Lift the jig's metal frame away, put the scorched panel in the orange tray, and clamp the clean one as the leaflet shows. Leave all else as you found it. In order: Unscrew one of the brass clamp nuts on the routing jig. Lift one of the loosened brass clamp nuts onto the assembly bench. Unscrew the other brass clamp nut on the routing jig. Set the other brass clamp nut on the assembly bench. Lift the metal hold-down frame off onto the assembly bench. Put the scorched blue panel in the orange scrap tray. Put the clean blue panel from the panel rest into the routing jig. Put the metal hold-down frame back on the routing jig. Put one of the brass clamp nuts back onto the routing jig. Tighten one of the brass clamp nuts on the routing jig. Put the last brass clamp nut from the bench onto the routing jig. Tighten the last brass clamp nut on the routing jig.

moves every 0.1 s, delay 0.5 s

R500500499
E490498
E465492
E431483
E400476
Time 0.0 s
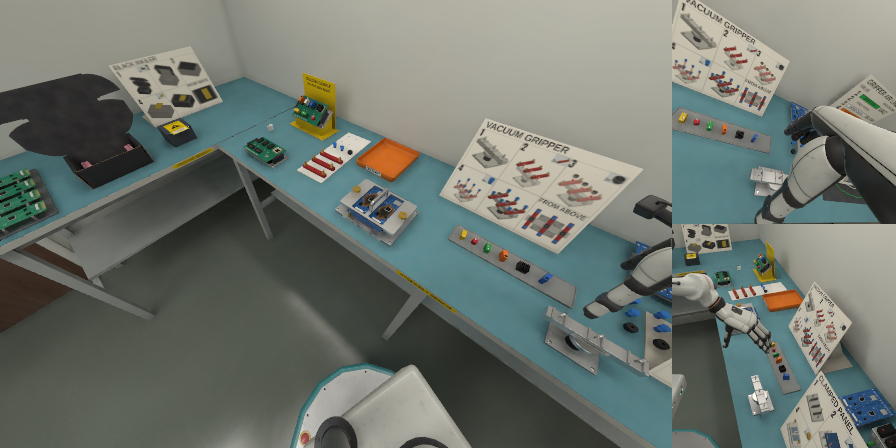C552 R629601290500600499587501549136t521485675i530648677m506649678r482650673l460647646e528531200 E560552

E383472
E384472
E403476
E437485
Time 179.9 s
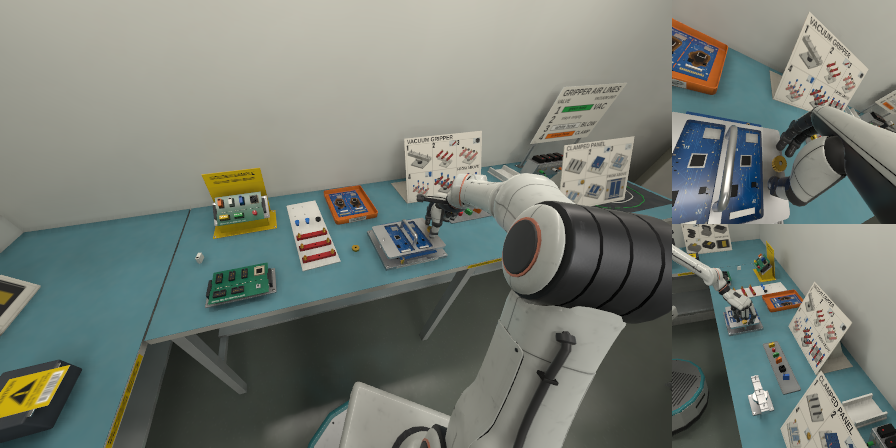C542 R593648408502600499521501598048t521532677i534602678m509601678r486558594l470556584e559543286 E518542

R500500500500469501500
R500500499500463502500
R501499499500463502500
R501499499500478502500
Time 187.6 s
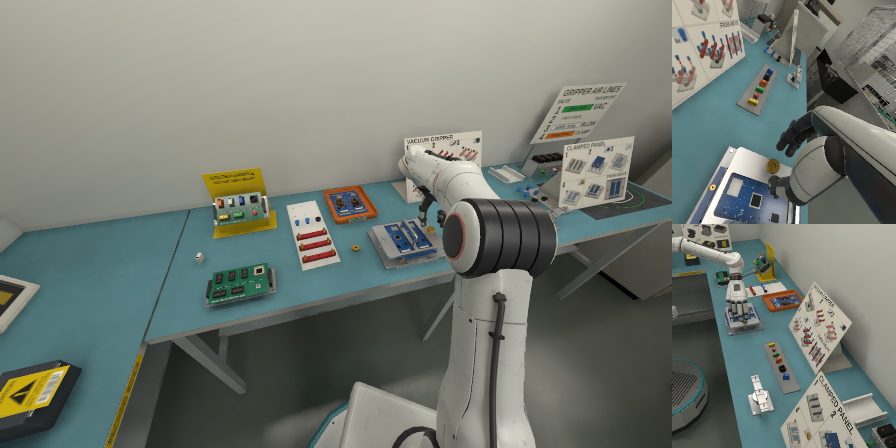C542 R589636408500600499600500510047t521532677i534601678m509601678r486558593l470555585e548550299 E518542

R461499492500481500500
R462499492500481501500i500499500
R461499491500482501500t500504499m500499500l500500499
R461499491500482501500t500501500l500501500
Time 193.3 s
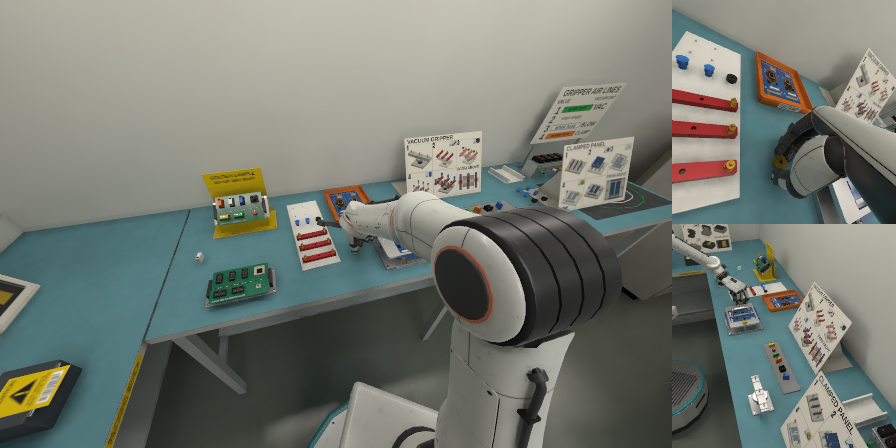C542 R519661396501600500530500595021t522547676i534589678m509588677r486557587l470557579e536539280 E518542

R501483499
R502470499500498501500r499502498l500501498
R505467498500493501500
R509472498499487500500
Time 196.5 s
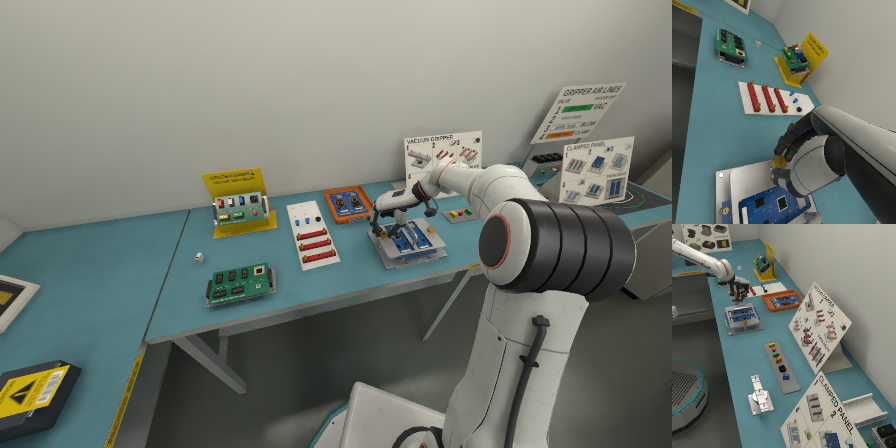C542 R545643398501600500411501545020t521547676i534588678m509588678r486560580l469559572e555545292 E518542

R502503499
R502505499
R501506499
R500508498
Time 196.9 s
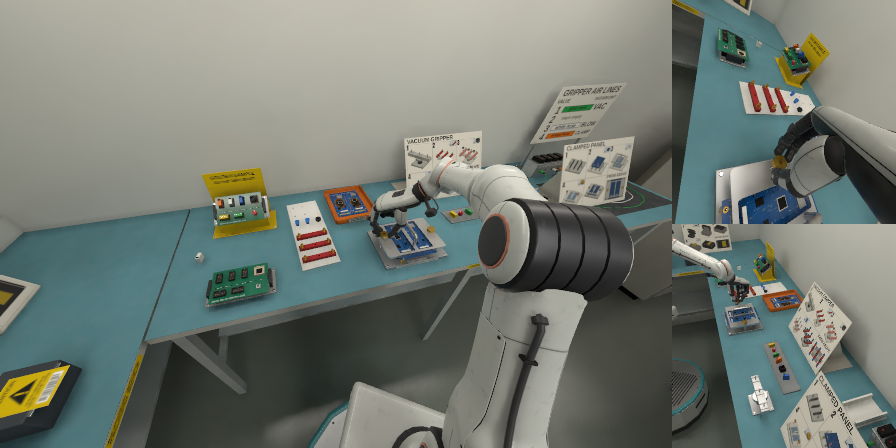C542 R545643398501600500410501544020t522546676i534588678m509587677r486561579l469559572e555545292 E518542

R500508498500501500500
R500504499500508500500
R501502499500514500500
R501502499500517500500
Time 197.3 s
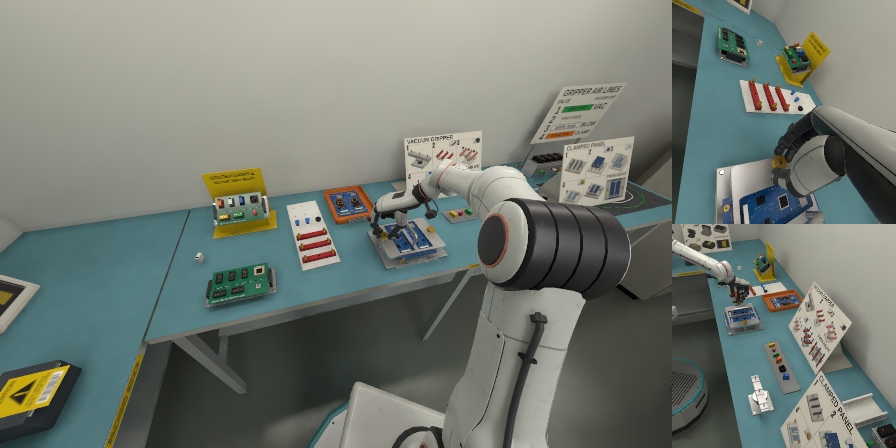C542 R546645398501600500410500545020t522546676i534589678m509587677r486561579l469559572e555546293 E518542

R500502499501519499500
R500502499501524499500
R500502499501530499500
R500501499501530499500
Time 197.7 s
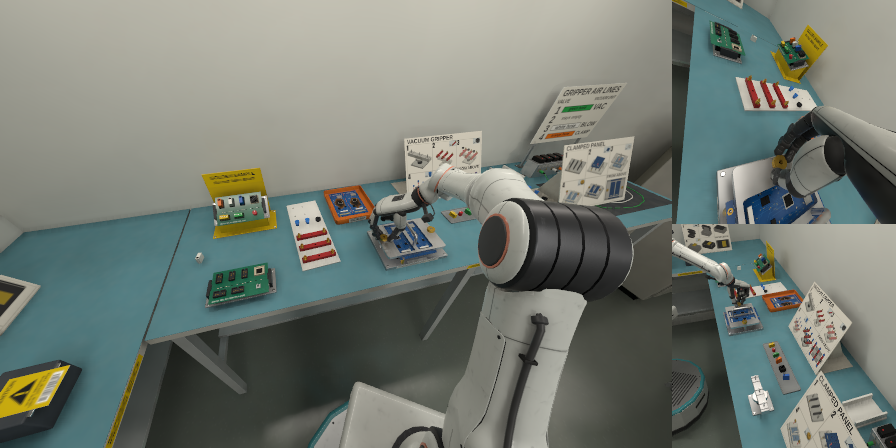C542 R546647398500600500416500554020t522546677i534588678m509587677r486561579l469559572e555545291 E518542

R501501499501526499500
R501501499501521500500
R501501500501516499500
R500501500501511499500
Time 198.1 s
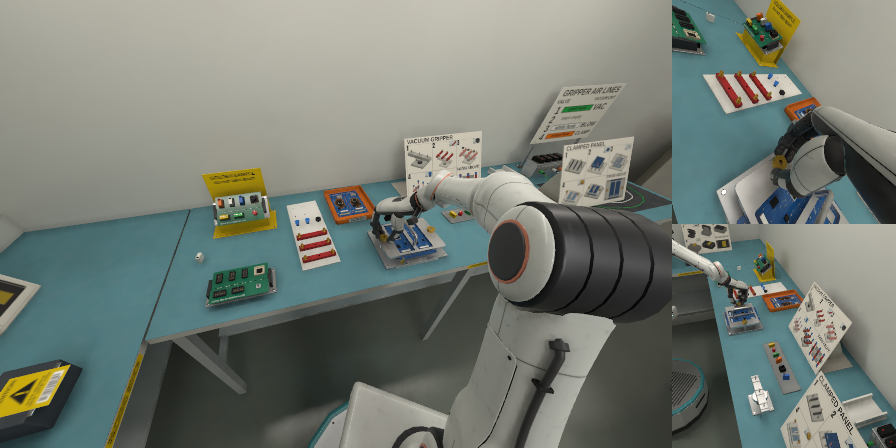C542 R546647397500600499441501581020t522546677i534588678m509586677r486561579l469559572e551540282 E518542

R500501500500506499500t501515496m500496499
R501501500500503499500
hold
hold
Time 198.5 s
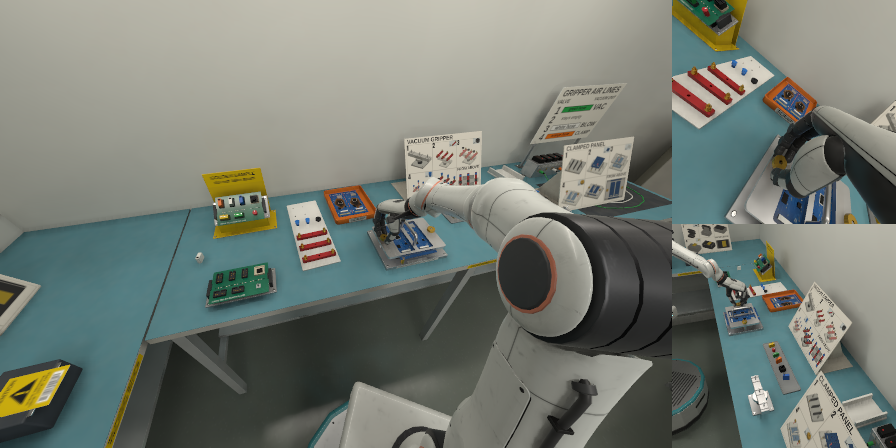C542 R546647397500600499471501596020t522546677i534588678m509586677r486561579l469559572e548537276 E518542

Rt501511497i499495498m500496499
Rt500504499i500498499m500499499
Rt500499500i500501500m500501500
Rt500499500i500501500m500502500
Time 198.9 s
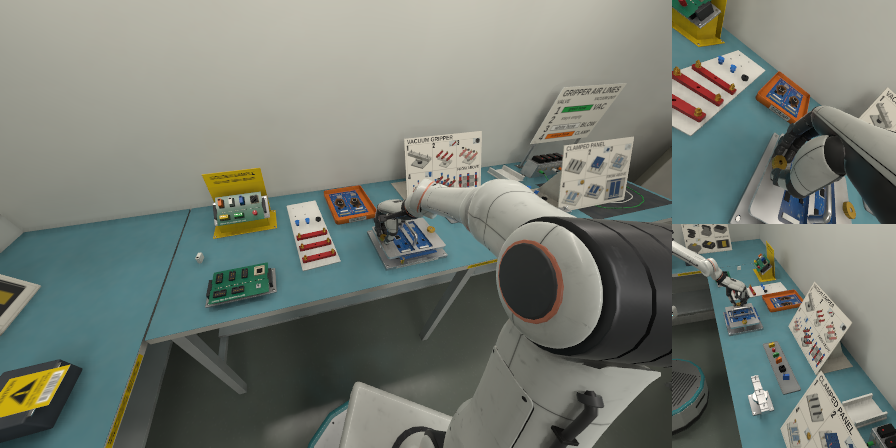C542 R545647397501600499477501597020t522545677i534587678m509586677r486561579l469559572e548537275 E518542

Rt500499500i500502500m500502500
Rt500498500i500503500m500503500
Rt500494499i500506500m500506500r500499502l500499502
Rt500488500i500511501m500511501
Rt500490500i500509500m500510501r500497509l501497507
Rt500494500r500498506l501498504
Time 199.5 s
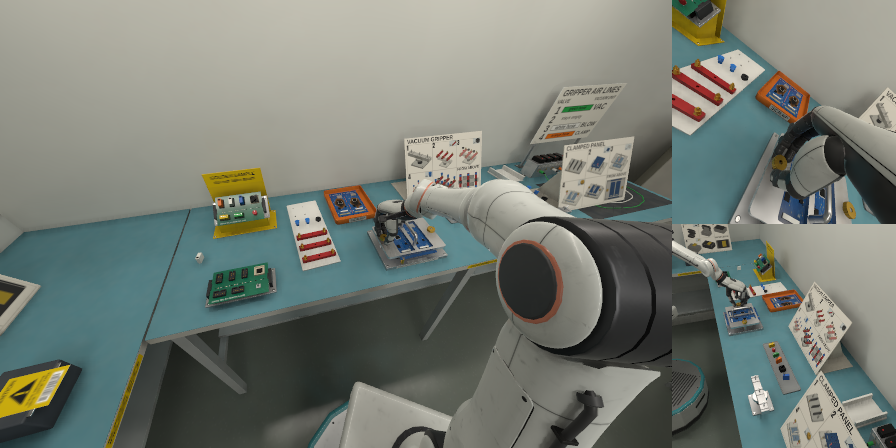C542 R545647397501600499477501597024t522543677i534589678m509588677r486561579l469559572e548537275 E518542

Rt500499500l501498508
Rr500498505
R500498498l501499506
R500493498r500499504
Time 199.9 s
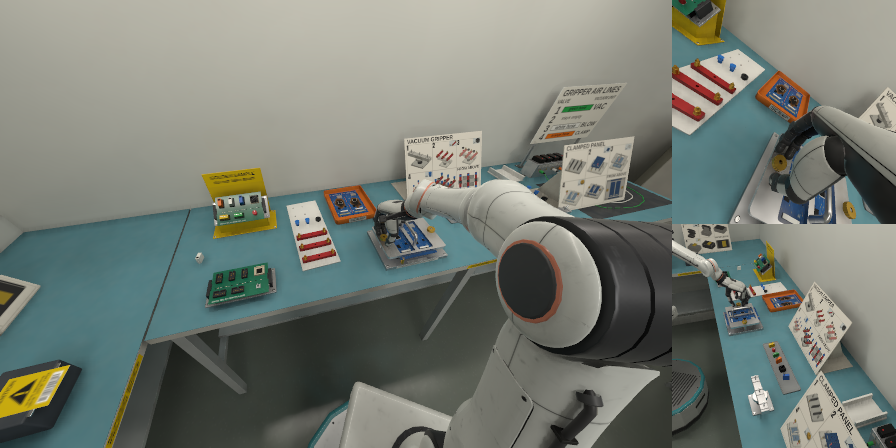C542 R546648397501600499477501597045t522533677i534599678m509598678r486559583l469558575e548537275 E518542

R501488499r500500502
R502485499r500501502
R503486497t500503500i500498500m500497500r500501502
R507490495t500505500i500496500m500495500
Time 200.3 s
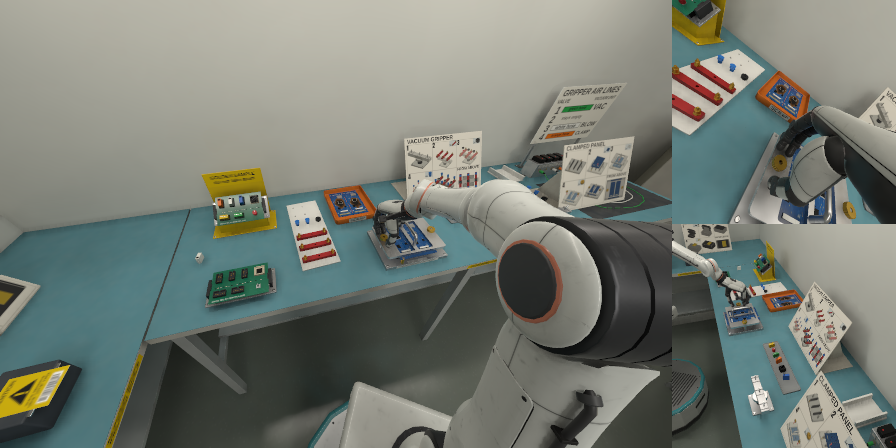C542 R545647397501600500477501597048t521532677i534601678m509600678r486556590l469555583e548537275 E518542

R510494494t500505500m500495500
R514497493t500505500i500496500m500495500
R516499492t500504500i500496500m500495500
R515501492t500504500i500496500m500495500
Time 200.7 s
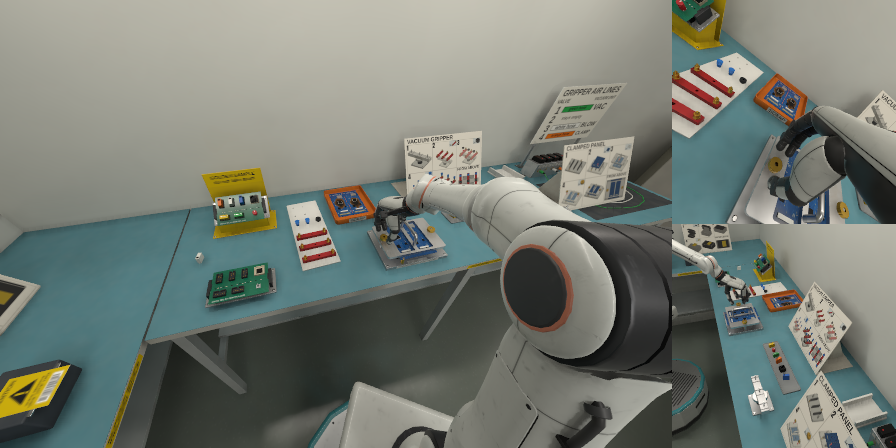C542 R546642397501600500477500597047t521532677i534600678m509600678r486557593l470555585e547536272 E518542

R514503493t500504500i500496500m500495500
R510505495t500504500i500496500m500495500
R506506497t499504500i500496500m500495500
R502507498t499504500i500496500m500495500
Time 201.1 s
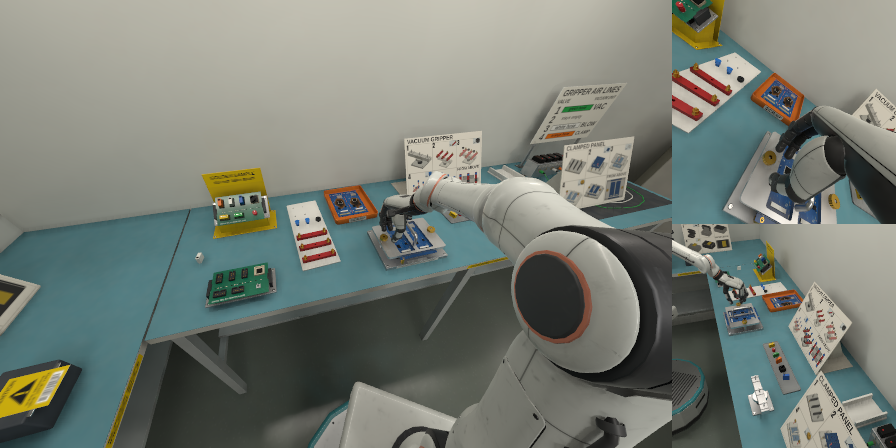C542 R551641394501600500477500597034t522539677i534595678m509593678r486557594l470555585e548535270 E518542

R501508499t500504500i500496500m500495500
R500509499t500505500i500496500m500495500
R499508499t500505500i500496500m500495500
R492505495t500505500i500496500
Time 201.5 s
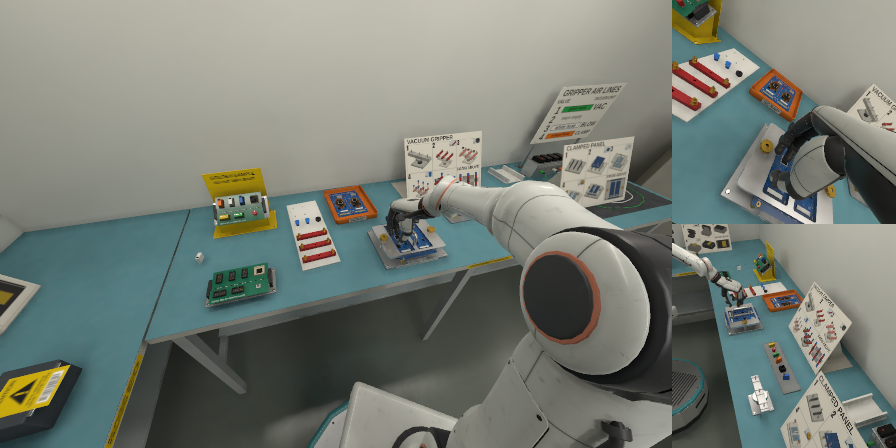C542 R556643392501600500477501597024t522543677i534590678m509587678r486557594l470555585e549535270 E518542

R484501491t500505500i500496500
R479500491t500504500i500498501
R477500493t500501500i501505502m500499500
R477500494t500506498i501505502m500497499r500500499l500500499
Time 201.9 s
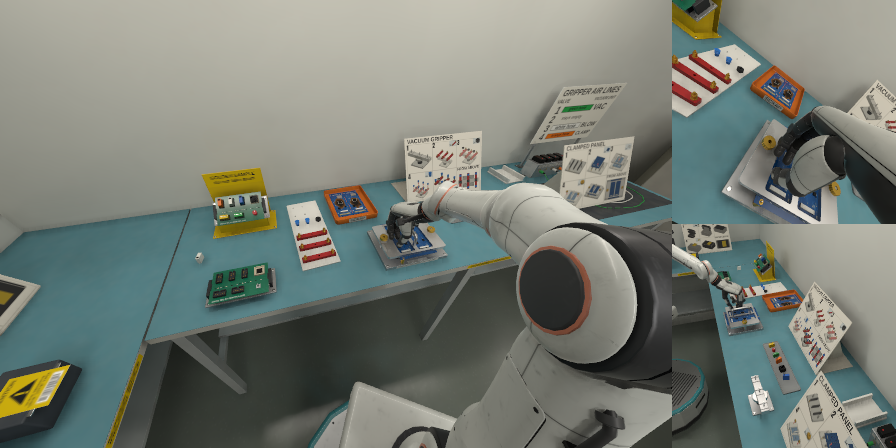C542 R556647392501600499477501597013t521549677i534585678m509581678r486557594l470555585e549536271 E518542

R477500495t500501500i502505503m501502501r499500500l501500500
R477502500
R480502507m501510505r500500501
R487503515i500499499m501512505
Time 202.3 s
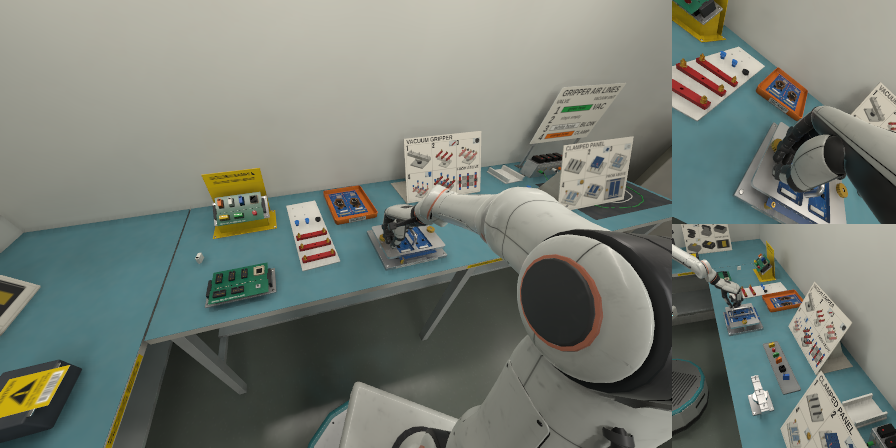C542 R548647389501600500477500597001t522554677i532574676m508577677r486557594l470555585e547535268 E518542

R494503520m501514506
R502502522m501516507
R507501523m501513506
R508499520m500501500
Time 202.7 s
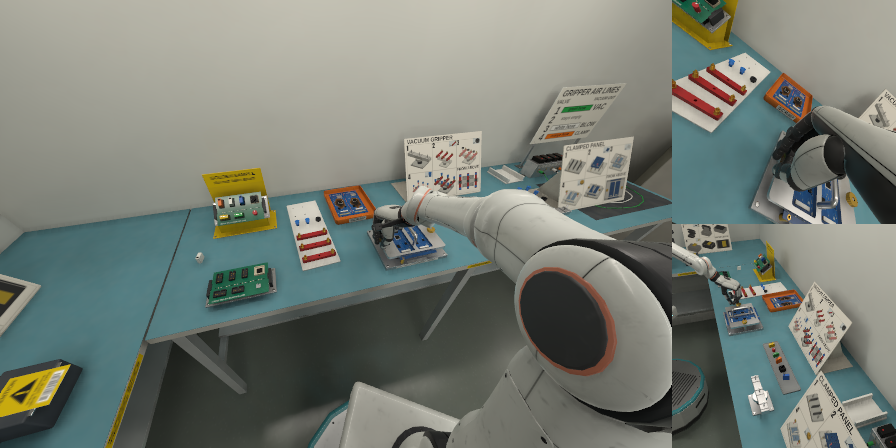C542 R539646390501600500477500597000t521555677i534579679m508571674r486557594l470555585e546535268 E518542

R510499517m500496499
R516500512t496500500m499495498
R522500507t492500499m499495498
R523499498501500500500t489495501
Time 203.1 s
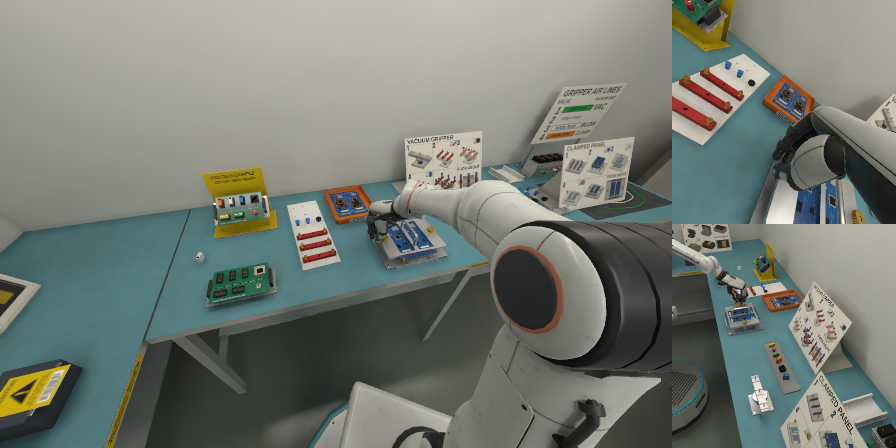C542 R539647398501600499477501597006t523554677i534578678m509584680r486557594l470555585e546537276 E518542

R522500489t489491502
R519500484t493488503
R515499483t497490502
R512499482t502498500
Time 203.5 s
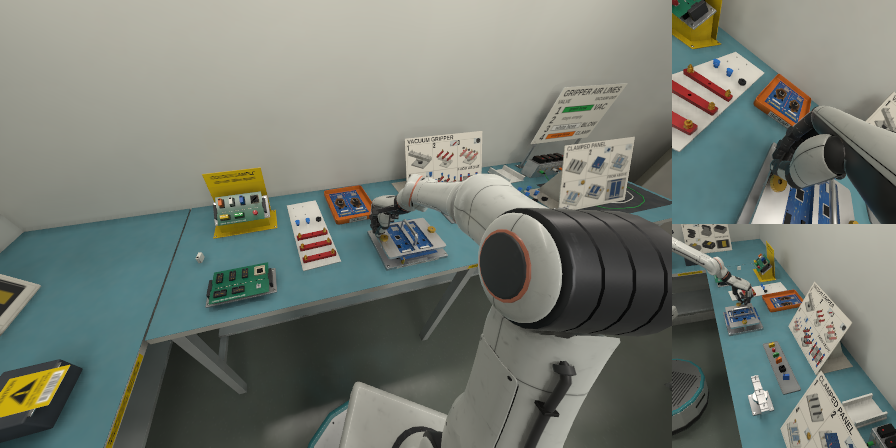C542 R544647404501600499477501597000t528562675i534579678m509580678r486557594l470555585e548539281 E518542

R508500480t504502500
R500500478t505503500i499496499
R492499478i499495499
R483500482i500496499
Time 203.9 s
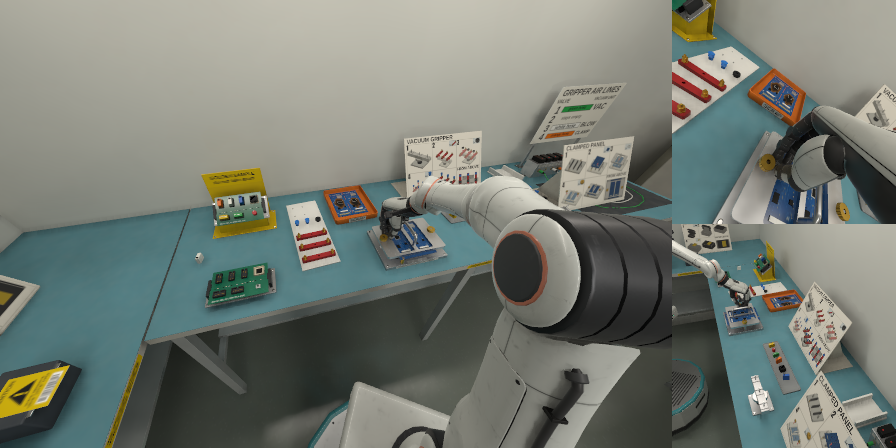C542 R552647400501600500477500597006t517552677i534580678m508579678r486557594l470555585e549538277 E518542

R477500489
R477501494i501503501
R479501496
R478502499i501502501m501506503
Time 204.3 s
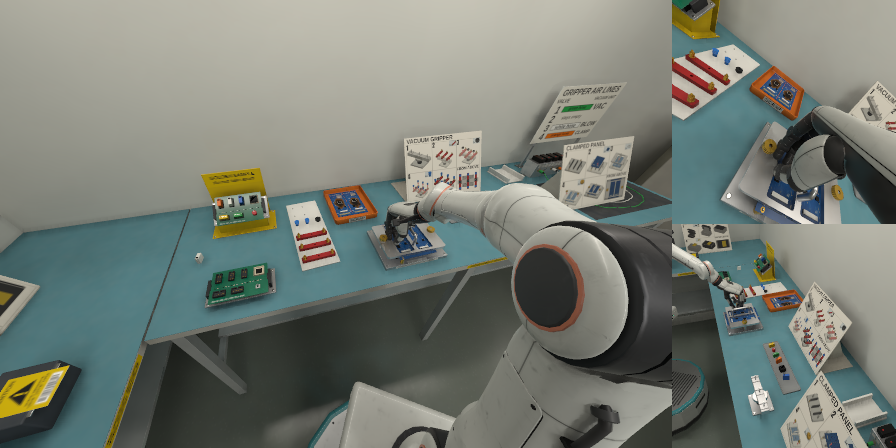C542 R553647391501600500478500597003t521554677i532577677m508579678r486557594l470555585e548535270 E518542

R480503506m502510505
R486503513i500501500m502512506
R493503519m502514507
R500503522m502516508
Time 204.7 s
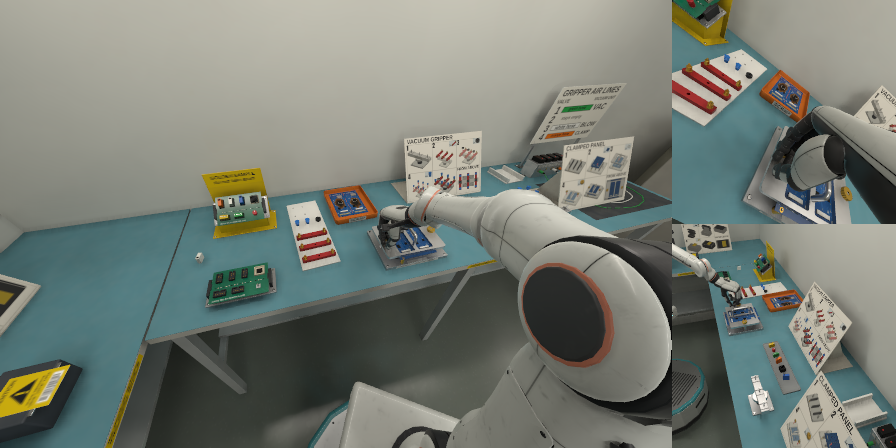C542 R544647389501600500477500597000t521554677i533577678m508571674r486557594l470555585e546534267 E518542

R506502522m501518508
R506500513m500509503
R502500503m499503501
Rt498502499
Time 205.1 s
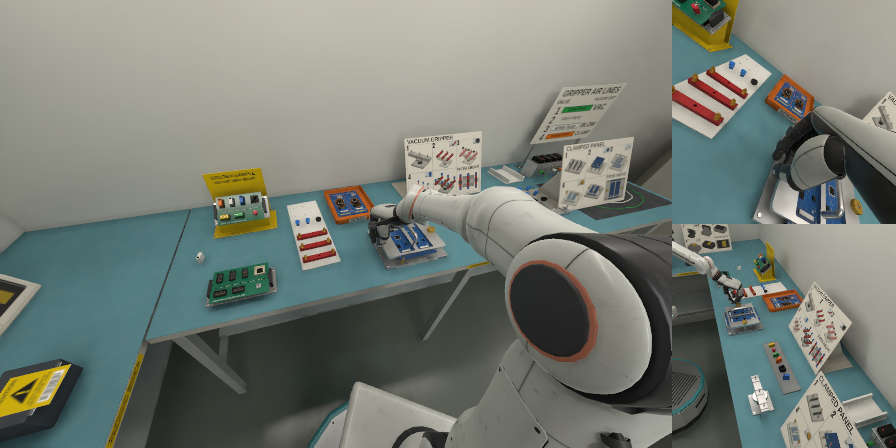C542 R538647393501600500477501597000t522554677i534578678m509570674r486557594l470555585e546535271 E518542

Rm500499500
R502500501t497503499m500498500
R505500509m500497499
R509500516t496504499m500497499
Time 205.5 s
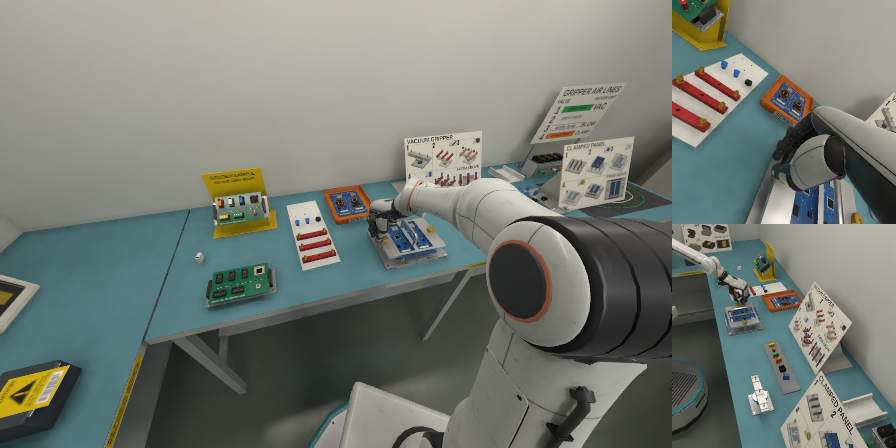C542 R539647399501600499477501597008t523552677i534578678m510585680r486557594l470555585e546537276 E518542

R515499516m500497499
R521499511t491504498m500498499
R525498501t487499499m500498499
R522500491t490494501
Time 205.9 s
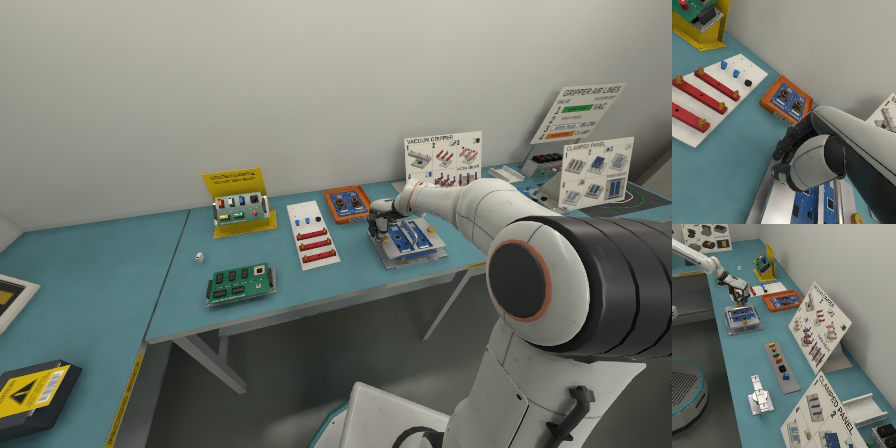C542 R539647400501600499477501597007t525552677i534578678m509582680r486557594l470555585e546537277 E518542

R518500486t496493502
R515499485t501496502
R512499483t504498501
R510499481t505499500
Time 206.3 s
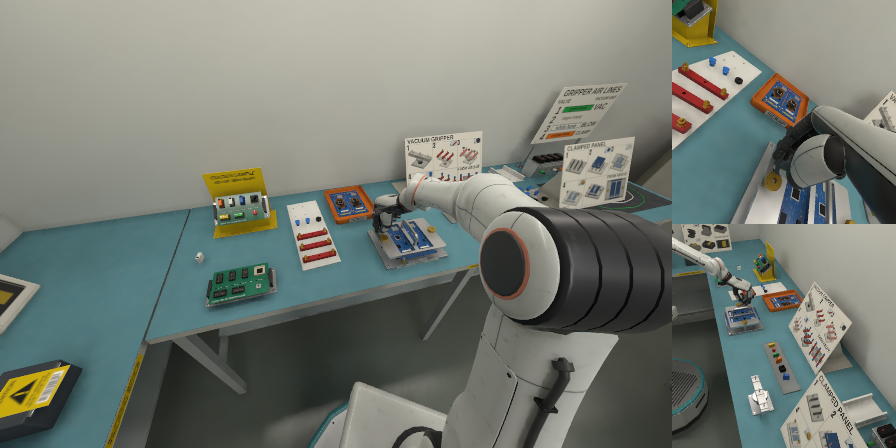C542 R546647404501600499477501597000t520561674i534579678m509579678r486557594l470555585e548539281 E518542

R502499480
R494500480t502500500
R485500483i500498500
R478500487
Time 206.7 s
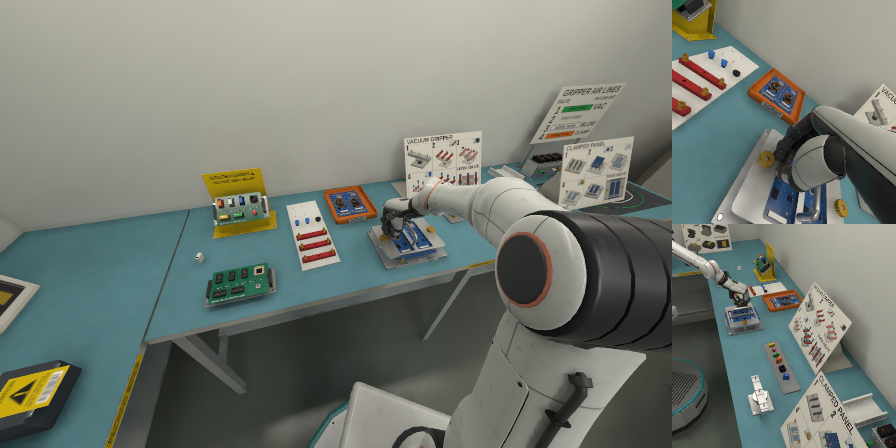C542 R553648398501600500477500597004t518554677i534580678m509578678r486557594l470555585e549537276 E518542

R476501492i502505502
R478501495i502506502
R476502498i502505501m500505502
R478502504i500501500m501509504
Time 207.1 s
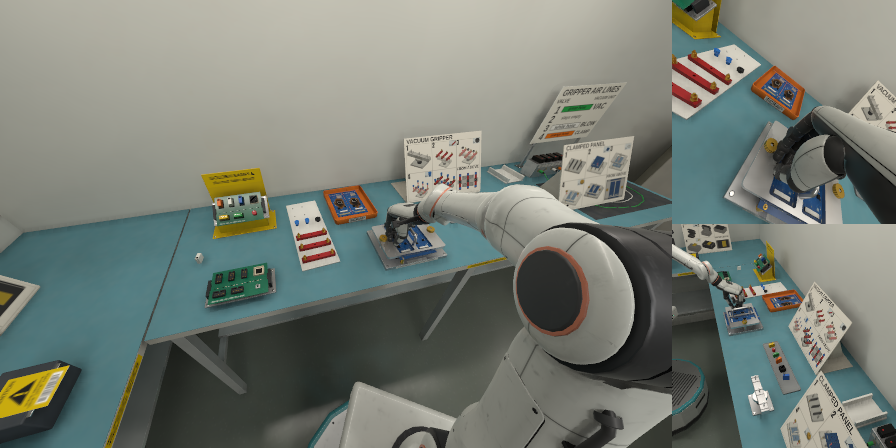C542 R551647391501600500477500597001t521554676i532573676m509578678r486557594l470555585e548535270 E518542

R483502511m501512506
R490502517m501513507
R498502521m501515507
R505502524m501516507
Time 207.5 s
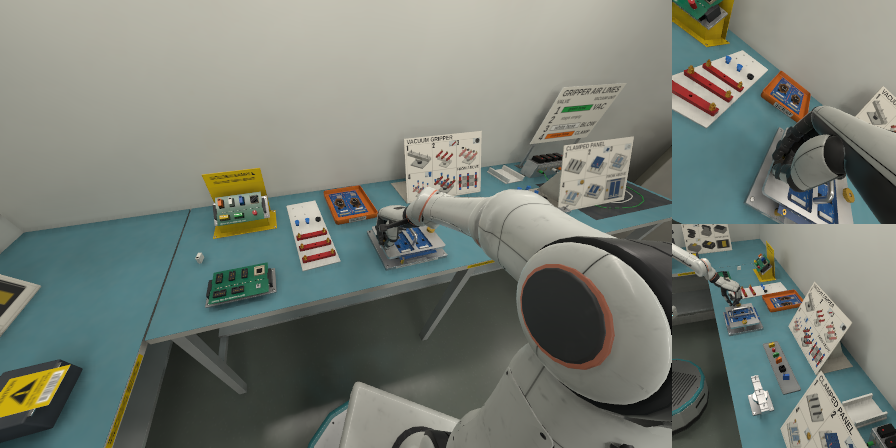C542 R542647389501600500477500597000t521554677i534579678m508570674r486557594l470555585e546534267 E518542

R508501523m500509503
R508499519m500501500
R513500515m500499500
R519500511t494501500m500497499
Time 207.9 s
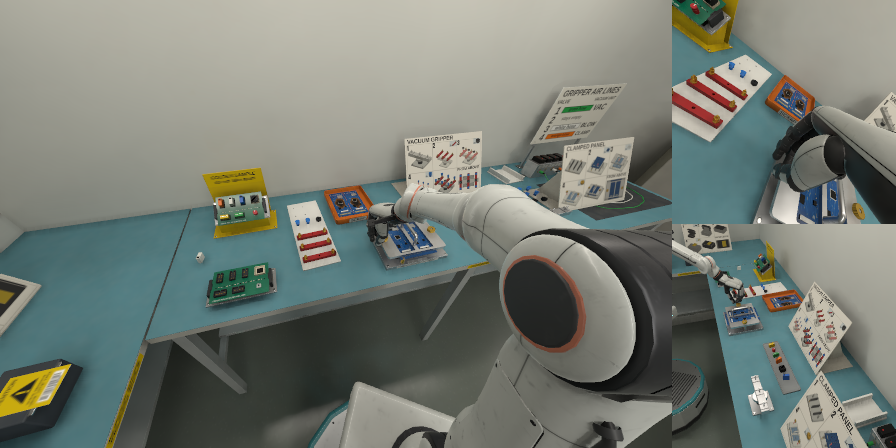C542 R538647395501600499477501597004t521554677i534579678m509579679r486557594l470555585e546536273 E518542

R523500502t489499500m500496499
R522500494t489494501m500497499
R519501486t492490503m500497499
R516500483t496490503
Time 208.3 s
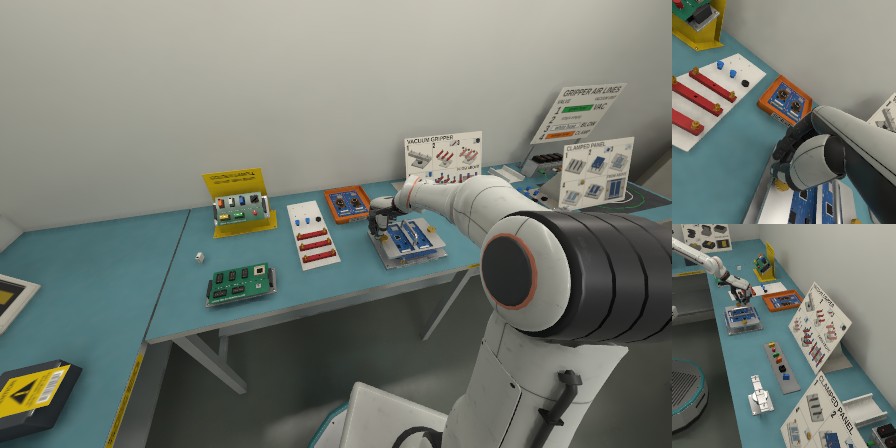C542 R541647403500600499477501597004t530556676i534579678m509584680r486557594l470555585e547539280 E518542

R513499483t501496501
R511499482t504501500
R505500480t505502499i499497499
R496501478i499495499
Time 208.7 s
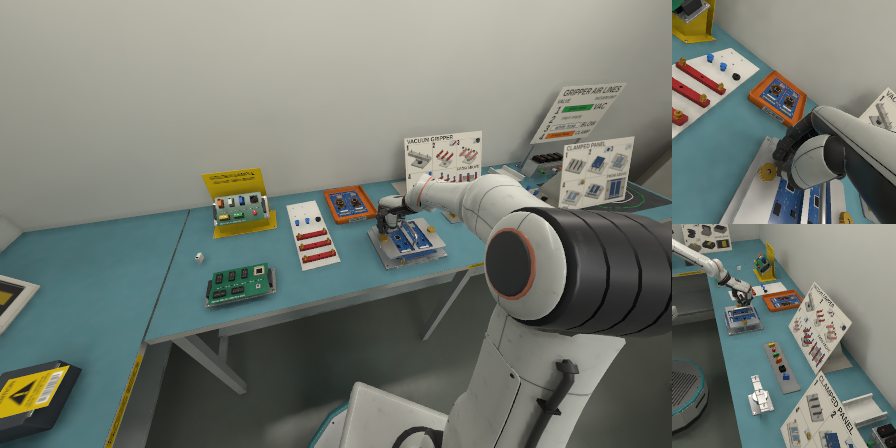C542 R549648402500600499477501597002t518556676i534579678m509580679r486557594l470555585e549538279 E518542

R487500481i499495499
R479500485
R477500491i501503501
R478500495i502504501
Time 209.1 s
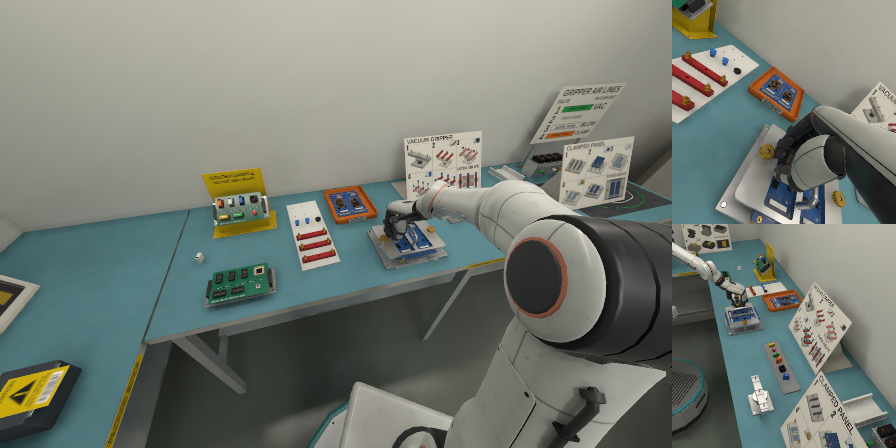C542 R554648395501600501477500597006t520553677i534582679m509579678r486557594l470555585e549536273 E518542

R477501498
R477501502m501507503
R478501506i500501500m501510504
R482501509t500497500i499504500m501515505
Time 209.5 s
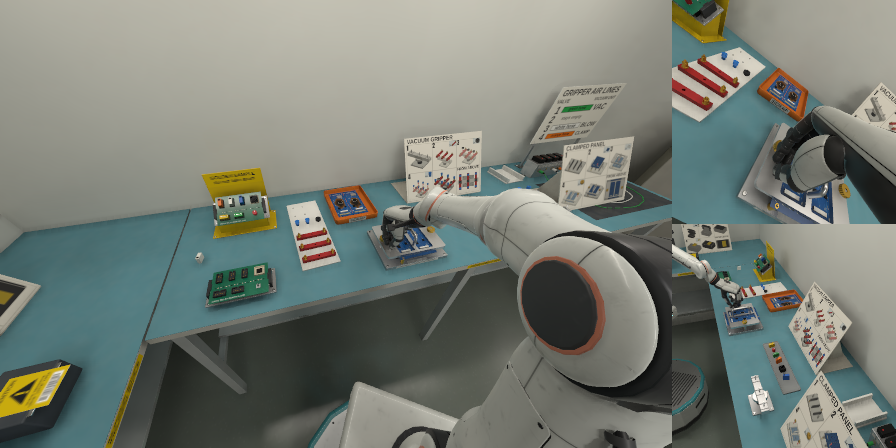C542 R548647389501600501477500597000t521554676i533576677m509575677r486557594l470555585e547535268 E518542

R490500507t500492500i499509500m500518503
Rt500487500i500514500m500514500
R505498502t500483500i500517500m500513498
R510499505t500485500i500514500m500510499
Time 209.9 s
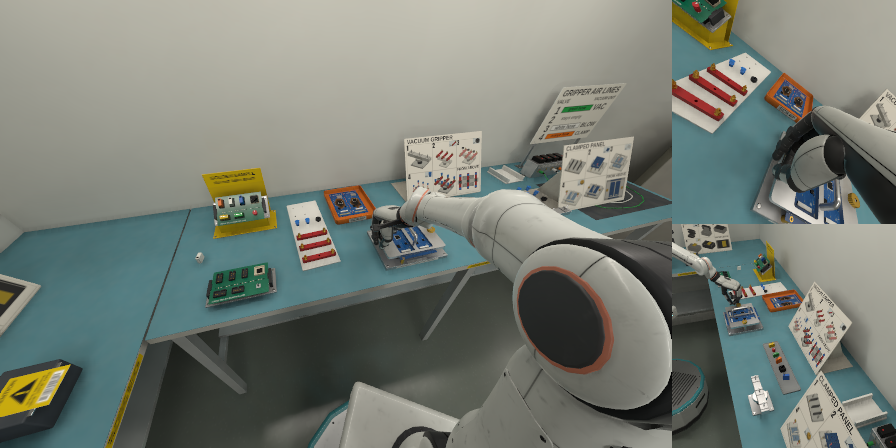C542 R538647390501600500477500597001t521554676i534578678m509576676r486557594l470555585e546535268 E518542

R515500508
R517500509m500503500
R516499509
R513499506
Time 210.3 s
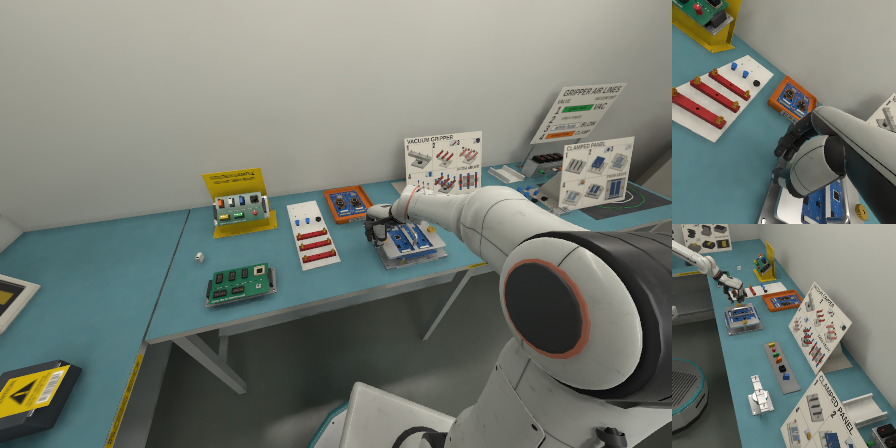C542 R536647392501600500477501597030t521542676i534592678m509595678r486557594l470555585e545535270 E518542

R508499503
hold
hold
hold
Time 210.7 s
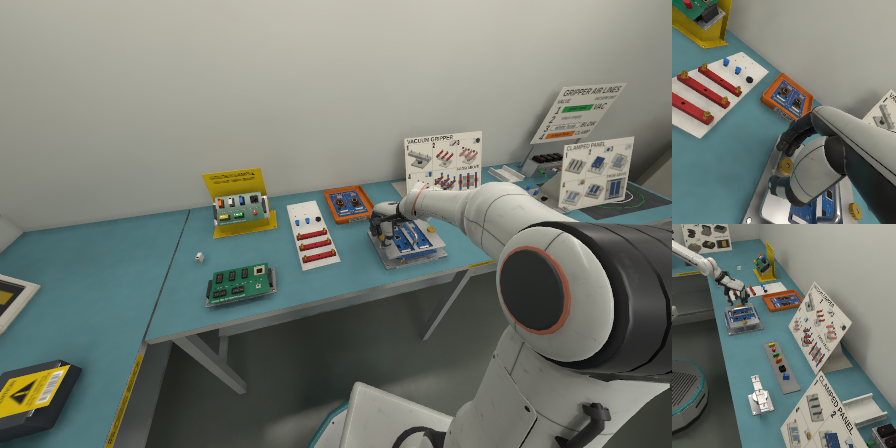C542 R543648396501600499477501597047t521532676i533600678m509601678r486557594l470555585e547536274 E518542

hold
R501499498500490500500
R501499498500480500500
R501499500500476500500
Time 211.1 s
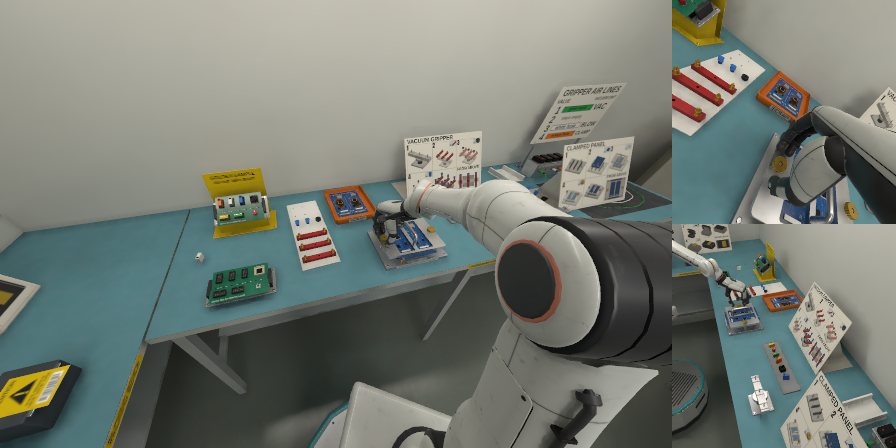C542 R545648397501600499477501597047t521532676i533600678m509601678r486557594l470555585e547537275 E518542

R500500499500471501500
R501500499500467501500
R501500499499463501500
R501500499499457501500
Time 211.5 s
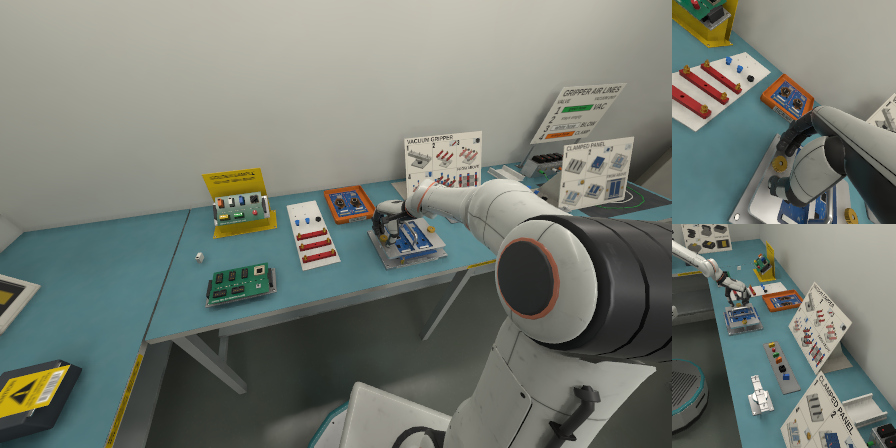C542 R545648397501600500463501593047t521532676i533600678m509601678r486557594l470555585e549537277 E518542

R502500499499453501500
R502499499498454501500
R501499500498460501500t500503500i500497500m500497500
R500500500498476501500t500505500i500496500m500495500
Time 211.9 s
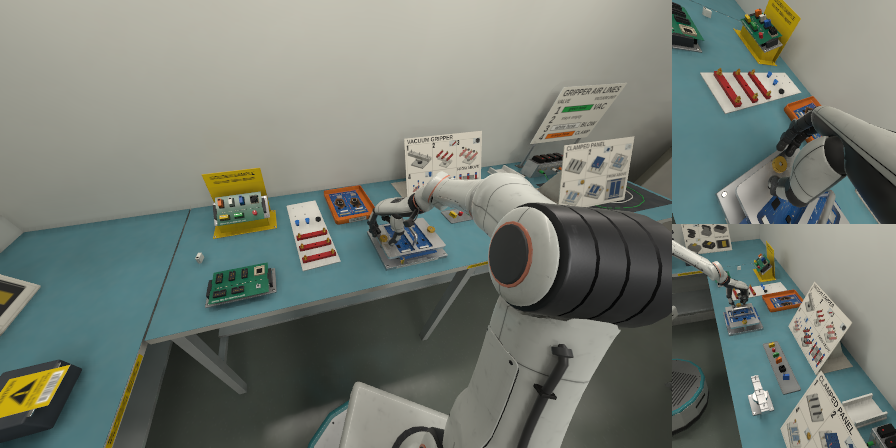C542 R545648397502600501423501564047t521532676i533600678m509601678r486557594l470555585e553542287 E518542

Ri500496500
Rt500504500i500496500m500495500
Rt500503500i500496500m500495500
Rt500503500i500496500m500495500
